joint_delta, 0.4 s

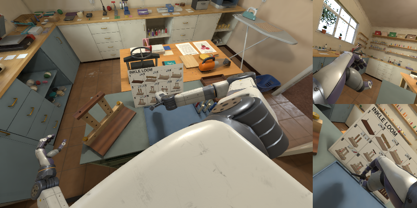R joints 26 67 -70 117 -3 -61 92, 460 -333 968, 16 -9 -98, 96 -23 18, 5, tips 15 33 124, 16 61 125, 7 45 64, -10 42 57, -21 41 52. L joints -1 10 15 78 -56 35 116, 581 290 1007, 68 -67 -31, -70 -46 -55, 46, tips 15 -16 124, 20 -77 125, 4 -77 125, -13 -78 121, -28 -80 109. Torso joints 910. Base. Camera 107 -44 1610, 45 -34 -83, -61 -79 0

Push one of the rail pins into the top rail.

R643328453499513295259495t500508498i501492498m500501500r500501499l500500500 L499501500502500499502501t500500500m500500500r500500500l500500501 B500500500
